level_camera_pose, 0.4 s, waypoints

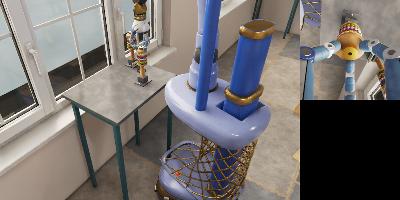R -58 585 1258, 0 100 0, -63 0 78, 37, tips 0 -27 147, 23 13 147, -23 13 146. Base. Camera 1609, -1 60 80, 100 2 0
R486646564500600500437500578037t500500500i500500500m500500500 B500500500

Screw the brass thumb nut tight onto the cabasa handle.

R486646564500600500400500505037m500500501
